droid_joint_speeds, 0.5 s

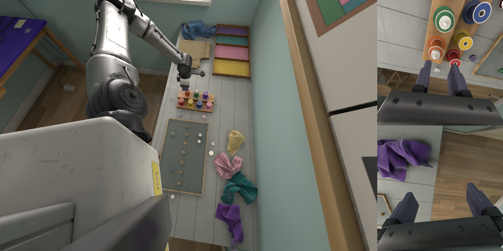R joints 16 69 -52 131 -129 79 -123, 293 -321 148, 0 0 -100, 0 -100 0, 94. L joints 36 96 -83 108 78 -44 2, 256 574 148, 0 0 -100, -26 -97 0, 34. Torso joints 551. Head 79 69. Camera 171 55 814, 7 35 -93, 98 -20 0

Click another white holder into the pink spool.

[0.00, 0.00, 0.00, 0.00, 0.00, 0.00, 0.00, 0.00, -0.14, 0.03, -0.44, -0.08, -0.23, 0.57, 0.08, 0.64, 0.000, 0.00, 0.00]
